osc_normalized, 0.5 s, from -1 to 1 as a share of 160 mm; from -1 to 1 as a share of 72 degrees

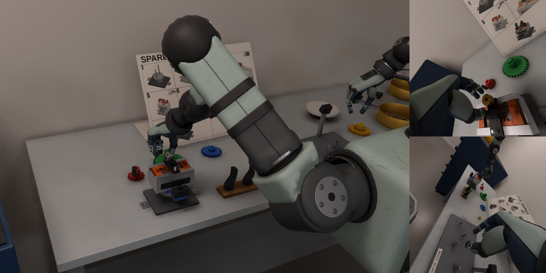R 430 -279 1019, 0 -1 -100, 42 91 -1, 10, tips 12 23 104, 12 56 105, 5 37 62, -8 34 55. L 520 271 949, 0 -1 -100, -89 -46 0, 23, tips 2 -23 103, 21 -59 105, 5 -59 105, -8 -34 52. Base. Camera -291 611 1520, 75 -42 -51, -46 -89 6

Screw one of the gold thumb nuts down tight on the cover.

[0.003, -0.015, -0.006, 0.000, 0.000, 0.000, 0.75, 0.000, 0.000, 0.000, 0.000, 0.000, 0.000, 0.000, 0.000, 0.000, 0.000, 0.000, 0.000, -0.003, -0.006, -0.001, 0.007, 0.009, 0.754, 0.29, 0.032, 0.016, 0.001, 0.000, 0.000, 0.000, 0.000, 0.000, 0.000, 0.000, 0.000, 0.000, 0.000, -0.003, -0.002]
